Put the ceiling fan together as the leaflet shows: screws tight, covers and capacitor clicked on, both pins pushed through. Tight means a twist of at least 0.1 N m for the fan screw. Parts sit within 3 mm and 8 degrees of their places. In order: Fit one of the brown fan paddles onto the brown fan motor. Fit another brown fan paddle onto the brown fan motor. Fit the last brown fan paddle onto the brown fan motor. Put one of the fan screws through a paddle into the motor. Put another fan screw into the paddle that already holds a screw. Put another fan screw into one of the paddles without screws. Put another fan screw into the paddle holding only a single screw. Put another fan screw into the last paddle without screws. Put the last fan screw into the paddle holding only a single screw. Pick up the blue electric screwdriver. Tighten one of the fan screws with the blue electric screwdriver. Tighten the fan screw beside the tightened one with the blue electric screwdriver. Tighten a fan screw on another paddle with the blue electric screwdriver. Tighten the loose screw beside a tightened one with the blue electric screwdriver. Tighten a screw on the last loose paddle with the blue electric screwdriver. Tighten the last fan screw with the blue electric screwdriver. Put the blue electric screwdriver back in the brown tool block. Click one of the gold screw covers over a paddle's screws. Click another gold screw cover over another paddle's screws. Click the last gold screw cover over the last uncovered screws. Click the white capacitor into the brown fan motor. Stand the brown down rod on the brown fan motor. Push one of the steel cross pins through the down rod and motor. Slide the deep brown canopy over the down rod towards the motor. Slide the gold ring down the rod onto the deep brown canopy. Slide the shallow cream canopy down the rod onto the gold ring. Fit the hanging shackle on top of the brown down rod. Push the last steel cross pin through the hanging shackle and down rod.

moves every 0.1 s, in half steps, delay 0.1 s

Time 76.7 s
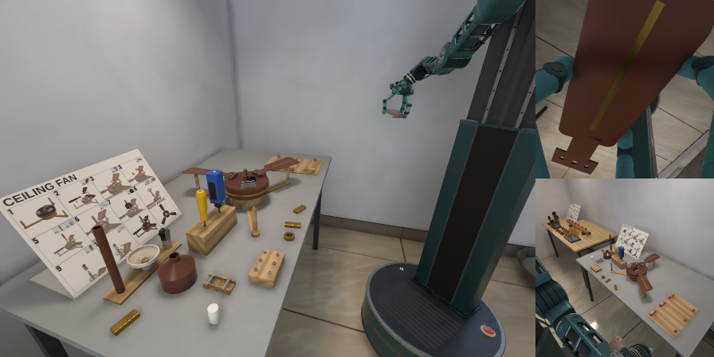C524 R664556572490599504595511470102t500442652i552530653m448530652e673492500

B551502510
B556502510
B561502507
B565502505
B568502504
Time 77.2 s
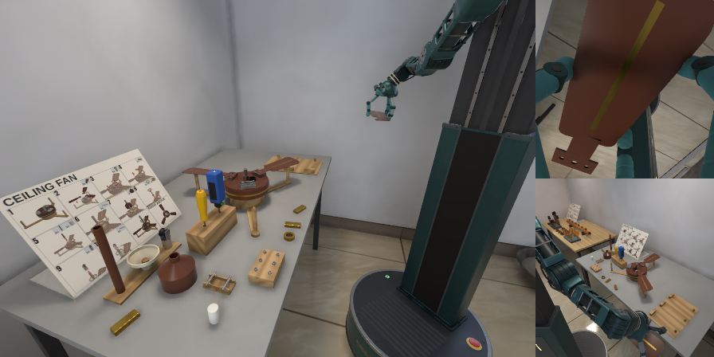C524 R636556558490599504595511471102t500442652i552530653m448530652e646492486

B571502503
B574502501
B575502501
B576502499
B575502498
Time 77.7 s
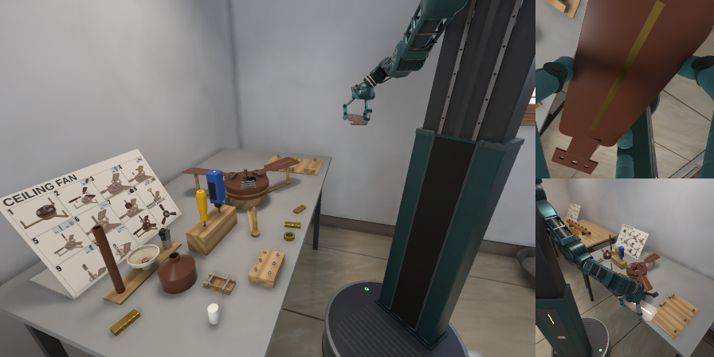C524 R601556539490599504595511472102t500442652i552530653m448530652e611492467

B574501497
B572501497
B569501497
B566501498
B562501498
